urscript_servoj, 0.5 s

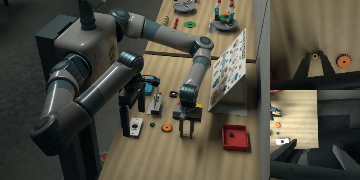R joints 115 65 -82 131 -62 104 -109, 398 -300 363, 0 0 -100, 0 -100 0, 128. L joints 72 19 -92 107 71 -89 10, 506 28 14, 0 1 -100, -98 -19 0, 33. Torso joints 759. Base. Camera 848 -1220 1333, -34 70 -63, 92 40 -5
servoj([2.0019, 1.1270, -1.4389, 2.2933, -1.0754, 1.8146, -1.8970]) # right
rq_move(0) # right
servoj([1.2583, 0.3326, -1.6027, 1.8729, 1.2468, -1.5510, 0.1750]) # left
rq_move(189) # left
set_torso([0.759])
set_base([0.000, 0.000, 0.0000])

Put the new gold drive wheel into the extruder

servoj([1.2739, 0.3347, -1.5904, 1.8851, 1.2667, -1.5648, 0.1809]) # left
rq_move(240) # left
set_base([0.000, 0.000, -0.0001])
